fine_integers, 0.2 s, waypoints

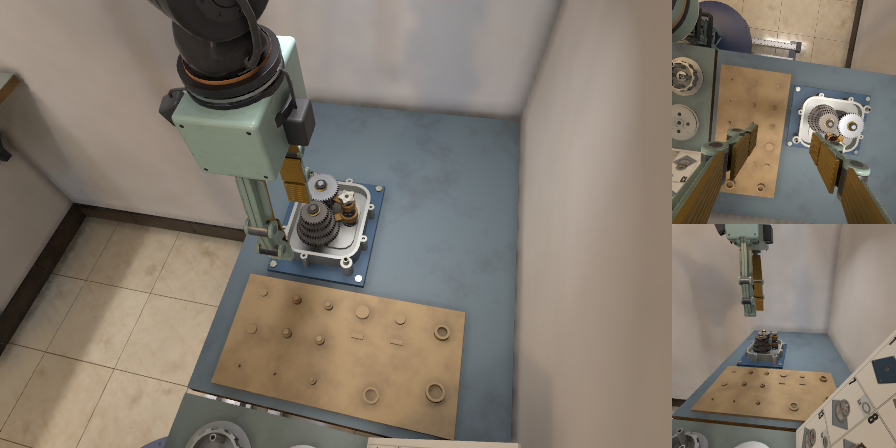R 502 -327 242, 1 -1 -100, 100 0 1, 81. Camera 213 -510 733, 50 20 -84, 23 -97 -10
50187,-32701,24184,22160,22120,39,8056

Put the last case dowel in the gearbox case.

49662,-32574,24984,22233,22185,-19,8056
